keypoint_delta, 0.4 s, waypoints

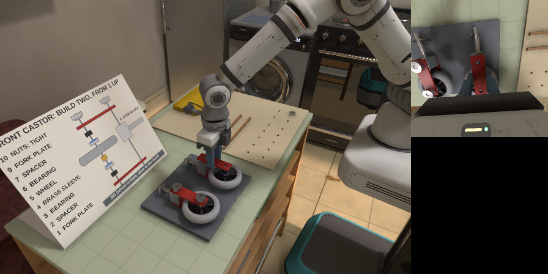R 21 569 664, 0 100 0, 51 0 86, 29. Camera 1453, 0 59 81, 100 1 0

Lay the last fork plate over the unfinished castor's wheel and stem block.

R500510500506501509495501491
